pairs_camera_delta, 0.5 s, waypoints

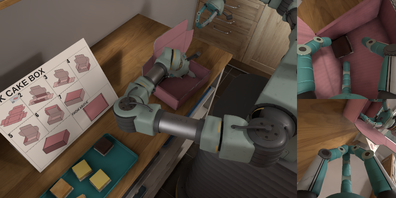R 250 -355 1142, -60 79 11, -42 -20 -88, 0, tips 0 -3 146, 2 7 147, -8 4 146. L 163 -133 1085, 36 6 93, 76 56 -33, 71, tips 0 44 147, 37 -22 146, -38 -22 146. Base. Camera 1686, 1 -62 -78

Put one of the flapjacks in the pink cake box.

R: position x=+0 y=+0 z=+0 rotation rx=+0.1 ry=+0.0 rz=+0.0 grip=+33 thumb thumb_x=+0 thumb_y=+23 thumb_z=-16 index index_x=-28 index_y=-21 index_z=-27 middle middle_x=+29 middle_y=-16 middle_z=-25 | L: position x=-37 y=+19 z=-73 rotation rx=-17.1 ry=-10.9 rz=+7.4 grip=+1 thumb thumb_x=+0 thumb_y=-1 thumb_z=+0 index index_x=+0 index_y=+0 index_z=+0 middle middle_x=+0 middle_y=+0 middle_z=+0 | base forward=+0 left=+0 turn_left=+0.0
